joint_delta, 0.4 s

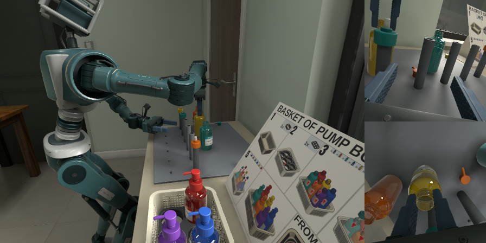R joints 75 52 -71 98 -98 99 79, 480 -270 944, 0 0 -100, -58 -82 0, 24. L joints 41 8 -95 100 -52 -37 -88, 339 -227 895, 51 -86 0, -86 -51 0, 80. Torso joints 380. Base. Camera -114 -1010 1241, 52 78 -34, 82 -57 -4

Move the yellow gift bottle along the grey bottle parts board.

R507500503501505508491476
